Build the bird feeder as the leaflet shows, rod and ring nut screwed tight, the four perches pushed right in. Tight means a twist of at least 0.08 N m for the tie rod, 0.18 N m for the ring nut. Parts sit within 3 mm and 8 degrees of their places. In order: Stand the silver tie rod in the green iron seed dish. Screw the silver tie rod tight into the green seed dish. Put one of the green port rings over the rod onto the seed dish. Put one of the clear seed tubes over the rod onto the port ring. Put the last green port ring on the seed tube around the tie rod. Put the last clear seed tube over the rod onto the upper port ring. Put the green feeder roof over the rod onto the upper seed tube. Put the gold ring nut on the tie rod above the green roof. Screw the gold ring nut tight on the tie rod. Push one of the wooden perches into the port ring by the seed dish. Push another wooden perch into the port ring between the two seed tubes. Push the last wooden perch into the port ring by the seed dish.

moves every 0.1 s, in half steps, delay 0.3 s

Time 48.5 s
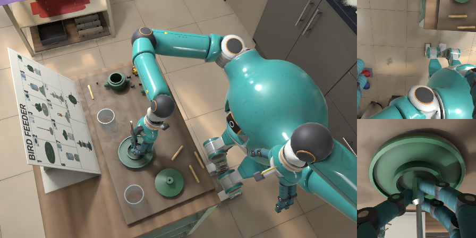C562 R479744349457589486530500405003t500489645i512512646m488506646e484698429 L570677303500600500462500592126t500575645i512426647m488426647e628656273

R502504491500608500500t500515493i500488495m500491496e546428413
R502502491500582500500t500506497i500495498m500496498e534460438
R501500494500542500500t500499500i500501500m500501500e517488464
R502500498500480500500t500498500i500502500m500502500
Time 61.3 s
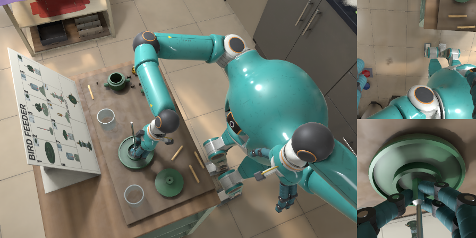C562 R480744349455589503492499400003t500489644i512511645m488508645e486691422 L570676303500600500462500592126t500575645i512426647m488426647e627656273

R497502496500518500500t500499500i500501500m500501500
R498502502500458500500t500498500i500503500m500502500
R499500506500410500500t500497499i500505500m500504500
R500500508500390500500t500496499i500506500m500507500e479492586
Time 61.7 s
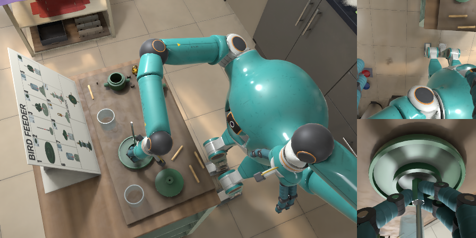C562 R480744348464589527439500421005t500487645i512510645m488509645e493682406 L570677303500600500462500592126t500575645i512426647m488426647e627656273

R500500508500386500500t500495500i500507501m500509501e481496598
R497500507500388500500i500504501e482510604
R495498505500390500500i500502501m500504501
R495498505500394500500
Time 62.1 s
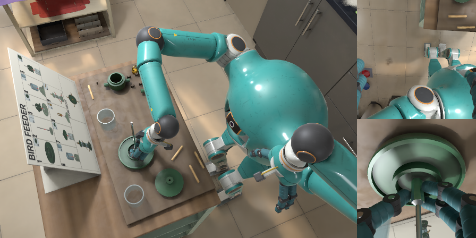C562 R479744349455589496508500400016t500483644i512517645m488515645e489681423 L570677303499600500462500592126t500575645i512426647m488426647e627656273

R495500503500400500500e498520582
R494500501500406500500
R494500501500410500500
R494500501498412500500
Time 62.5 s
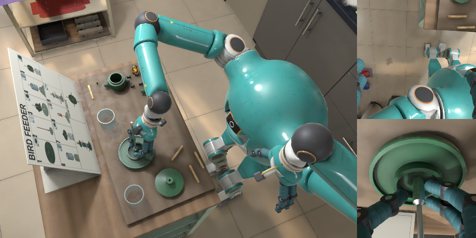C562 R479744349471589466576500434021t500481645i512519646m488519646e487686443 L570676303499600500462500592126t500575645i512426647m488426647e627656273

R493500497498412500500
R493500497500412502500i500499500m500499500e486564493
R495500495500408502500t500504500i500496500m500496500e481588467
R495502497500402500500e485586444
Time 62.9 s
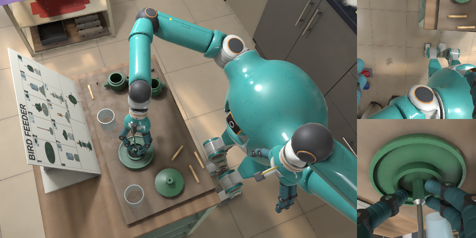C562 R478744349498589454600499494021t500480645i512519646m488519646e486693450 L570676303499600500462500592126t500575645i512426647m488426647e627656273

R497502495498396500500i500496500m500496500
R499502494498390500500t500504500i500496500m500496500
R499500494498412502500i500501500m500496500
R499498496498456502500t500504500i500501500m500496500
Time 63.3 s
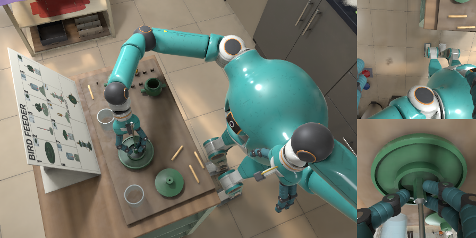C562 R478744348528589464580500561014t500484645i512516646m488515646e483708439 L570676303500600500462500592126t500575645i512426647m488426647e628655273

R500498500500488502500t500504501m500495500
Rt500504501m500495500
Rt500499500m500494500
R500502500500526500500m500494499
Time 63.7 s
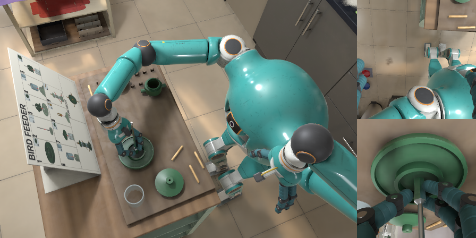C562 R478744348540589477549500587009t500488645i512516647m488512647e483709429 L570677303500600500462500592126t500575645i512426647m488426647e628656273

R501504504500568500500t500506498i500497499m500496498e495498566
R502502508500598500500t500516493i500489496m500490494
R504502507502604500500t500524488i500483493m500483491
R503502505502600498500t500526485i500481492m500480490
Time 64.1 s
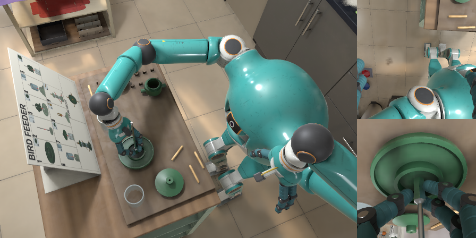C562 R478744348536589472561500579008t500488645i512516647m488509647e483709430 L570677303500600500462500592126t500575645i512426647m488426647e628656273

R505502505500596498500
R507502505500594500500e507468525
R509502502500592500500
R508502500500592500500
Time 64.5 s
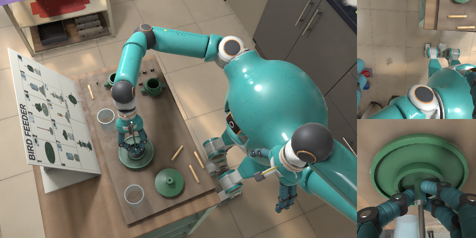C562 R478744349504589455600500509001t500492645i512513645m488508646e484706448 L570676303499600500462500592126t500575645i512426647m488426647e627656273

R508504500500594498500
R510504498502600498500e493494436
R509506496502606500500e495492415
R509506494502608500500
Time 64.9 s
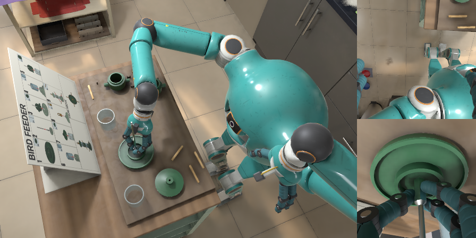C562 R478744349475589462582500443001t500492645i512513645m488507646e484700445 L570677303500600500462500592126t500575645i512426647m488426647e628656273

R509508492502610500500e509482394
R506508491502610500500e521456394
R506508489502610500500e531436400
R504508489502610500500e542430406 Le502500500
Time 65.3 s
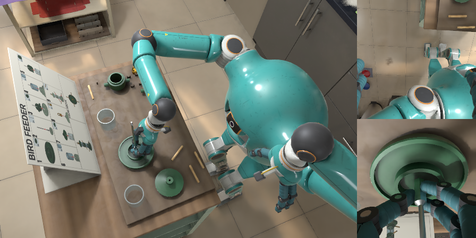C562 R479744350456589491518499402001t500492645i512513645m488507646e484697426 L570676303500600500462500592126t500575645i512426647m488426647e627656273

R502508489502594500500t500514493i500490496m500490495e539450423
R500504492500558500500t500501500i500499500m500499500e525476452
R501502494500508500500t500499500i500502500m500501500e513478485
R500500500500454500500t500498500i500504501m500502500e499476527
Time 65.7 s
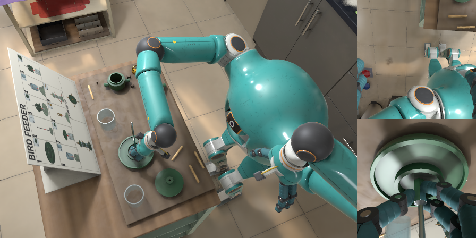C562 R480745349463589525444500417001t500491645i512513645m488507646e492684408 L570677303500600500462500592126t500575645i512426647m488426647e628656273

R501498504500418500500t500498499i500505501m500503500
R499498506500404500500t500494499i500508501m500510500
R499498504500402500500t500492500m500511500
R497500505500404500500t500493500i500502500m500510499
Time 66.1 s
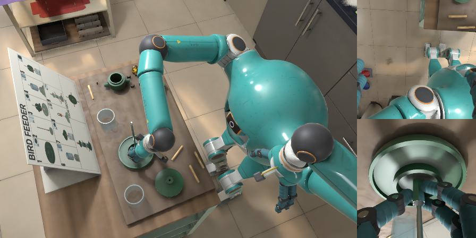C562 R480745349458589516464500407008t500487645i512516646m488510647e492680412 L570677303500600500462500592126t500575645i512426647m488426647e627656273

R495500503500406500500t500497500i500498500m500504500
R495500503500404500500m500501500
R495500505498406500500t500504500i500496500m500496500e495520585
R495500503498406500500i500496500
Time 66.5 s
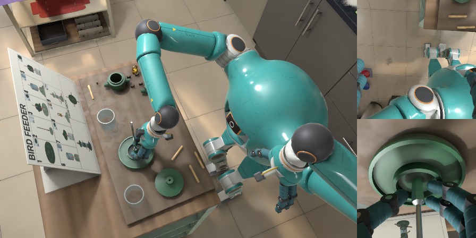C562 R479744349457589488526500403023t500480645i512521646m488520646e489681426 L570676303499600500462500592126t500575645i512426647m488426647e627656274

R496498501500422500500t500504500i500496500m500495500
R498500500500458500500t500504500i500496500m500496500
R498500500500486500500t500504500i500496500m500496500
Rt500504500i500496500m500496500
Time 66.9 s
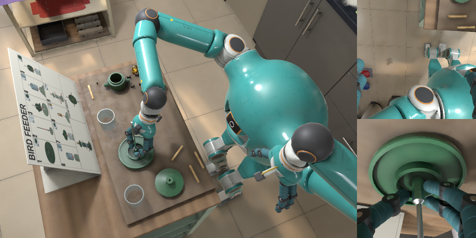C562 R479744349476589462584500446016t500483645i512516646m488517646e487687446 L570676303500600500462500592126t500575645i512426647m488426647e628656273

R500500500t500504500i500501500m500496500
R500502500500514500500t500499500m500496500
R502502500500548500500m500495500e502480471
R504504499502576500500t500503499i500497499m500499499
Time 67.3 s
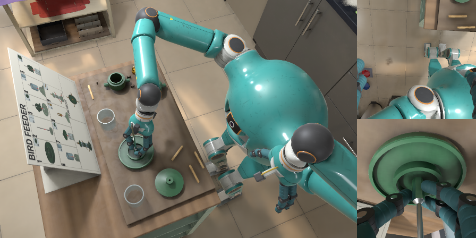C562 R479744349478589460588500452009t500487645i512514647m488513646e487688447 L570677303500600500462500592126t500575645i512426647m488426647e628656273

R504502499502586500500t500513495i500490497m500492496
R504502497500590500500t500521490i500484494m500486493
R504502497500590500500t500523488i500481492m500483492
R502502498500576500500t500517492i500486495m500488495e510488429
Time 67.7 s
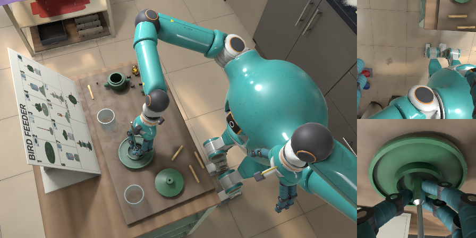C562 R479744349463589475556500417006t500489645i512514646m488509646e487684437 L570677303500600500462500592126t500575645i512426647m488426647e628656274

R500502498500542502500t500519490i500485494m500487494
Rt500522488i500483493m500485493
R498502500500502500500t500523486m500484492
hold
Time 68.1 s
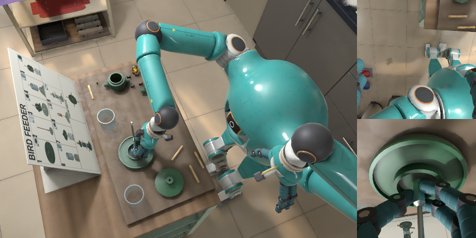C562 R479745349455589496509500400002t500490645i512512645m488508645e489681424 L570676303500600500462500592126t500575645i512426647m488426647e628656274

Ri500482492
Rt500514493i500489496m500490496
Rt500502499i500498499m500498499
R500502498t500499500i500501500m500501500
R499502496t500498500i500503500m500502500
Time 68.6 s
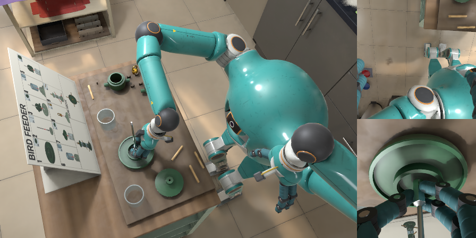C562 R479745349455589496508500400003t500490645i512512645m488508646e489681424 L570677303500600500462500592126t500575645i512426647m488426647e628656273

R499502494t500497500i500504501m500503500
Rt500494500i500507501m500508500
R504498497t500487500i500512501m500514501
R510490500t500487500i500508501
R523478502t500493500i500506501
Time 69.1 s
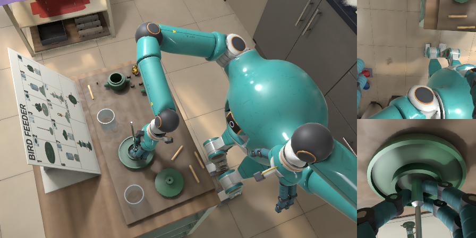C562 R479745349455589496508500400012t500485645i512516646m488512646e489682423 L570677303500600500462500592126t500575645i512426647m488426647e628656273

R538464505498504498500i500506501
R548456515495514495500t500495500i500508500m500507500
R553454528490532490500t500487500i500514500m500515500
R549462541486550482500t500479500i500521500m500522500e509472525
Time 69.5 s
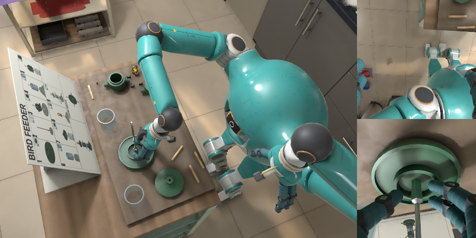C562 R482742349455589496508500400032t500474645i512524647m488523647e489680423 L570677303500600500462500592126t500575645i512426647m488426647e628656273

R539472553483570477500t500479500i500521500m500522500e506478538
R527482562482586473500e502488549
R515488566484592473500
R506490568489594474500
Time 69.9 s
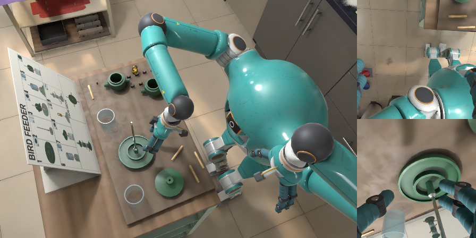C562 R494732357465594501471490405072t500455646i512544647m488544647e492673428 L570676303500600500462500592126t500575645i512426647m488426647e628656273

R495494568495596475500
R488496570501598475500
R482496571507596476500e507502554
R480496571514596479500e508500551
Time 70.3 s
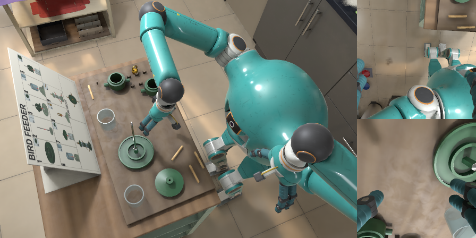C562 R496730372488599509416494447086t500448645i512551647m488551647e491674441 L570677303500600500462500592126t500575645i512426647m488426647e628656273

R477498570519596482500e509500545
R474498571523594485500
R472500573530592486500
R472498573532588487500
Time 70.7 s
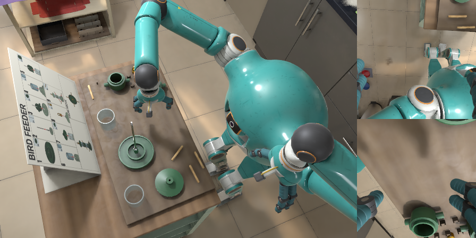C562 R493730388513598517402510516086t500448645i512551647m488551647e493674452 L570676303499600500462500592126t500575645i512426647m488426647e628656273

R472500573531576492500
R473500569527560494500
R479500557520540496500
R486500540512522500500
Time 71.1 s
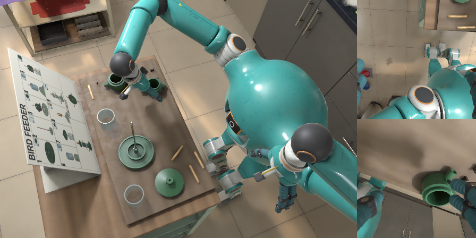C562 R487729404535591522433508574086t500448645i512551647m488551647e494676460 L570677303500600500462500592126t500575645i512426647m488426647e628656273

R494500520506508501500
hold
hold
R505514503
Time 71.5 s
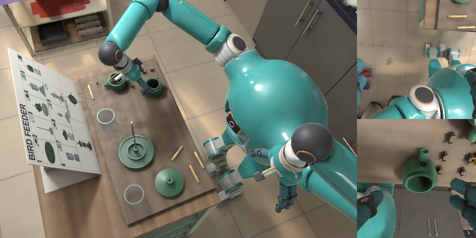C562 R484729413541588523450501586086t500448645i512551647m488551647e496677465 L570676303500600500462500592126t500575645i512426647m488426647e628656273

R511528506e504502509
R518542511
R523550512500498500500
R523550514
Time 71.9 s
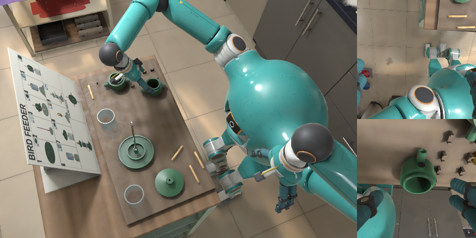C562 R485732413541588524449500586086t500448645i512551647m488551647e496678466 L570677303500600500462500592126t500575645i512426647m488426647e628656273

R519542512
R514530507
R509518504
R505510503
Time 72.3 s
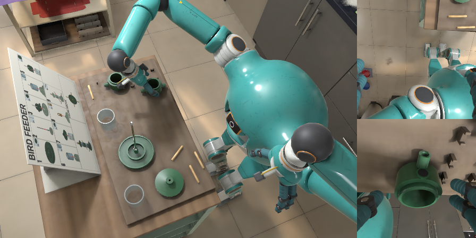C562 R490742416540588524448500586086t500448645i512551647m488551647e496681470 L570676303500600500462500592126t500575645i512426647m488426647e627656274

hold
hold
Rt500506500i500496500m500496500
Rt500507500i500495500m500495500
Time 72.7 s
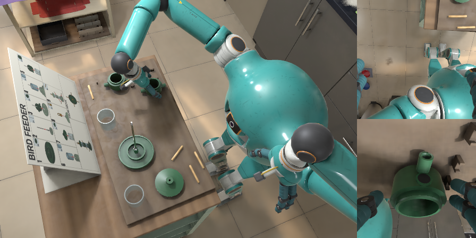C562 R491745417540588524449500586086t500448645i512551647m488551647e497682471 L570677303500600500462500592126t500575645i512426647m488426647e627656274

Rt500505500i500495500
Ri500495500m500495500
Ri500499500m500495500
Rt500501500i500501500m500495500
Rt500502500i500501500m500495500
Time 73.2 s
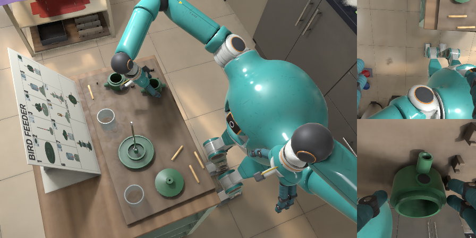C562 R491745417540588524449500586076t500454645i512548647m488547647e497682471 L570677303500600500462500592126t500575645i512426647m488426647e627656274

Rt500503500i500500499m500495500
Rt500505500i500499500m500495500
Rt500505500i500499500m500495500
Rt500505500i500500501m500495500
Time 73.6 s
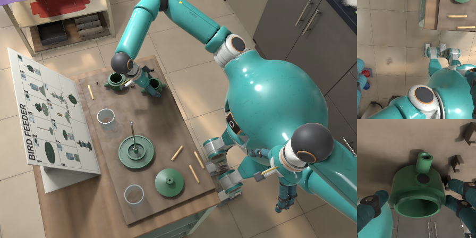C562 R491745417540588524449500586072t500456645i512548646m488540647e497682471 L570677303500600500462500592126t500575645i512426647m488426647e627656274

Rt500503500i500496501m500497500
Rt500509499i500491500m500493499
Rt500515498i500487499m500488498
Rt500515498i500486499m500487498
Rt500515498i500485499m500484498
R501498496m500482497
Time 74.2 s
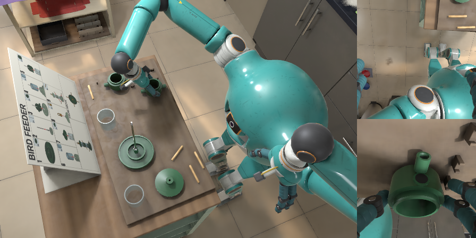C562 R491745417540588524449500586066t500460645i512547647m488539647e497682471 L570677303500600500462500592126t500575645i512426647m488426647e627656274

R501486496t500513498
R501470496
R502450498
R500440500i500494499
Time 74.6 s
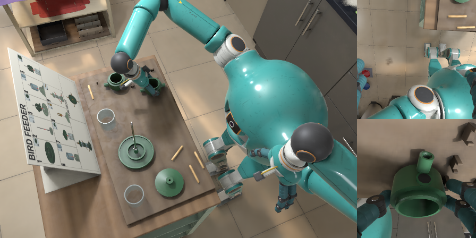C562 R491745417540588524449500586063t500462645i512546647m488540647e497682471 L570676303500600500462500592126t500575645i512426647m488426647e627656274

R500456502
R500484502
hold
hold
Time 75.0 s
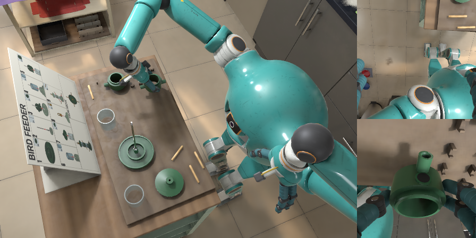C562 R491735417540588524449500586061t500462646i512540647m488539647e498679471 L570677303500600500462500592126t500575645i512426647m488426647e628656273

hold
L500500498500498500500
L499502494500492502500
L495502487503486505500
